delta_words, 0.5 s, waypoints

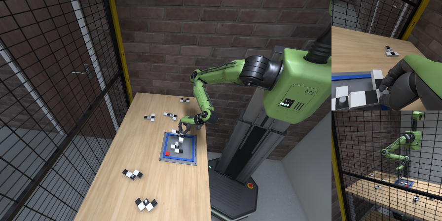R 104 720 596, -19 98 -7, -69 -8 72, 5, tips 15 37 125, 24 56 126, 7 58 126, -10 41 60. Base. Camera 803, 0 67 74, 100 0 0

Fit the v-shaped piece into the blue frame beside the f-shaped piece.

R right 1 down 12 near 20 tipaway 4 ccw 3 tipright 5 close 5t501504499i499497499m500498499r500500501 B500500500
